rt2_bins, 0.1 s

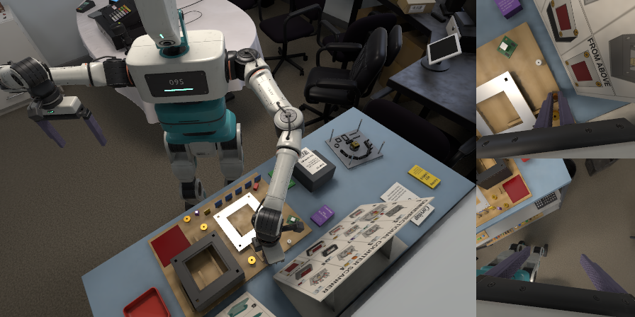R 330 -304 306, 0 0 -100, -1 -100 0, 128. L 620 278 26, 0 0 -100, 95 31 0, 13. Base. Camera 929 248 930, -62 -6 -78, 0 100 -7

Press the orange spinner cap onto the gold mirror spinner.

0 128 128 128 128 128 128 0 128 128 132 128 128 128 255 128 128 128
